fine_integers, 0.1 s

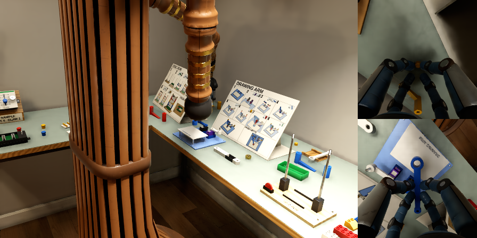R 446 150 110, 0 -1 -100, 15 99 -1, 20, tips 0 -20 178, 20 1 179, 1 20 178, -19 -1 178. L 762 438 43, 0 0 -100, -100 -5 0, 24, tips 0 22 179, 22 0 179, 0 -22 179, -22 0 179. Base. Camera -524 -964 652, 57 74 -36, 80 -59 4
44619,14953,10984,-2310,-31287,102,2045,0,-2027,17791,1979,54,17854,106,1978,17837,-1902,-81,17835,76218,43830,4339,-22744,21668,-32,2445,0,2206,17913,2157,-30,17879,-3,-2199,17894,-2155,-27,17876,0,0,0

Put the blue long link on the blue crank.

44617,15464,9407,-2281,-31317,-100,516,0,-1554,17549,1181,-519,17454,-462,1278,17463,-1185,391,17530,76203,43777,4382,-22741,21669,-23,2456,0,2212,17913,2196,-41,17897,-3,-2237,17911,-2193,-38,17893,1,9,6
